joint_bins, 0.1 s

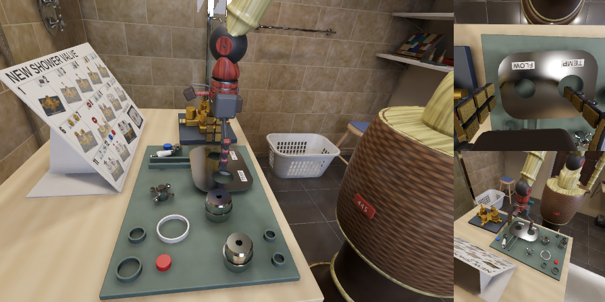R joints 24 20 41 92 0 25 156, 513 -218 42, 3 -1 -100, 1 100 -1, 131. Torso joints 258. Camera 631 310 372, -23 -83 -51, -97 22 8

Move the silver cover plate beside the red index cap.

128 129 129 128 129 126 127 254 128
